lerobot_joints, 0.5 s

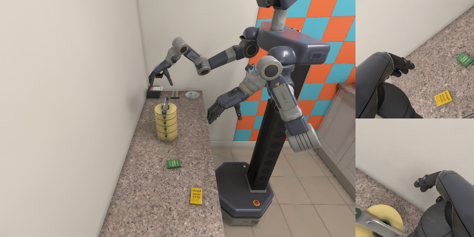R joints -6 72 -38 68 18 -99 40, 615 16 401, 0 0 -100, 100 0 0, 96, tips 15 -12 123, 23 106 124, 6 106 125, -11 40 70, -21 38 69. L joints -85 -66 142 120 83 -109 9, 320 401 435, 0 0 -100, -100 0 0, 96, tips 15 12 123, 21 -106 124, 4 -106 125, -13 -107 122, -28 -104 102. Torso joints 710. Base. Camera 474 1012 872, 4 -81 -58, -100 -3 -3
{"right_j1.pos": -6.1, "right_j2.pos": 72.2, "right_j3.pos": -38.0, "right_j4.pos": 68.1, "right_j5.pos": 18.0, "right_j6.pos": -98.9, "right_j7.pos": 39.6, "right_grip.pos": 100, "right_thumb_x.pos": 15.1, "right_thumb_y.pos": -12.2, "right_thumb_z.pos": 123.0, "right_index_x.pos": 23.2, "right_index_y.pos": 105.5, "right_index_z.pos": 124.3, "right_middle_x.pos": 5.9, "right_middle_y.pos": 106.2, "right_middle_z.pos": 125.3, "right_ring_x.pos": -10.5, "right_ring_y.pos": 40.1, "right_ring_z.pos": 70.1, "right_little_x.pos": -21.2, "right_little_y.pos": 37.5, "right_little_z.pos": 69.5, "left_j1.pos": -84.9, "left_j2.pos": -66.5, "left_j3.pos": 141.7, "left_j4.pos": 120.3, "left_j5.pos": 82.6, "left_j6.pos": -109.1, "left_j7.pos": 8.8, "left_grip.pos": 100, "left_thumb_x.pos": 15.0, "left_thumb_y.pos": 12.0, "left_thumb_z.pos": 123.1, "left_index_x.pos": 21.1, "left_index_y.pos": -105.7, "left_index_z.pos": 124.2, "left_middle_x.pos": 4.0, "left_middle_y.pos": -106.2, "left_middle_z.pos": 125.3, "left_ring_x.pos": -12.5, "left_ring_y.pos": -106.9, "left_ring_z.pos": 121.5, "left_little_x.pos": -28.1, "left_little_y.pos": -104.4, "left_little_z.pos": 102.2, "t1.pos": 710.3, "forward.pos": 0.0, "left.pos": 0.0, "turn_left.pos": 0.0}

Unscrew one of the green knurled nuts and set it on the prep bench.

{"right_j1.pos": -5.9, "right_j2.pos": 70.7, "right_j3.pos": -38.6, "right_j4.pos": 69.1, "right_j5.pos": 14.7, "right_j6.pos": -101.1, "right_j7.pos": 44.8, "right_grip.pos": 92, "right_thumb_x.pos": 15.1, "right_thumb_y.pos": -8.8, "right_thumb_z.pos": 124.2, "right_index_x.pos": 23.4, "right_index_y.pos": 98.0, "right_index_z.pos": 125.5, "right_middle_x.pos": 5.9, "right_middle_y.pos": 102.3, "right_middle_z.pos": 125.3, "right_ring_x.pos": -9.9, "right_ring_y.pos": 40.2, "right_ring_z.pos": 65.1, "right_little_x.pos": -20.6, "right_little_y.pos": 39.3, "right_little_z.pos": 59.6, "left_j1.pos": -84.9, "left_j2.pos": -66.5, "left_j3.pos": 141.7, "left_j4.pos": 120.3, "left_j5.pos": 82.6, "left_j6.pos": -109.1, "left_j7.pos": 8.8, "left_grip.pos": 100, "left_thumb_x.pos": 15.0, "left_thumb_y.pos": 12.0, "left_thumb_z.pos": 123.1, "left_index_x.pos": 21.1, "left_index_y.pos": -105.7, "left_index_z.pos": 124.2, "left_middle_x.pos": 4.0, "left_middle_y.pos": -106.2, "left_middle_z.pos": 125.3, "left_ring_x.pos": -12.5, "left_ring_y.pos": -106.9, "left_ring_z.pos": 121.5, "left_little_x.pos": -28.1, "left_little_y.pos": -104.4, "left_little_z.pos": 102.2, "t1.pos": 710.2, "forward.pos": 0.1, "left.pos": 0.1, "turn_left.pos": 0.0}
